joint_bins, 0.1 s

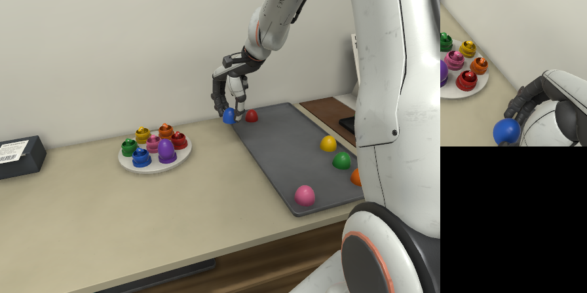R joints 30 28 98 35 31 -72, 680 -257 127, 1 0 -100, 100 0 1, 37, tips 21 34 177, 34 93 178, 9 92 178, -14 61 79, -31 59 72. Torso joints 494. Base. Camera 42 215 521, 70 -47 -55, -59 -81 -6

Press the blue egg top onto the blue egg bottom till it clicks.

121 128 127 128 130 125 42 128 129 128 128 128 128 128 128 128 128 128 128 128 128 128 128 128 128 128
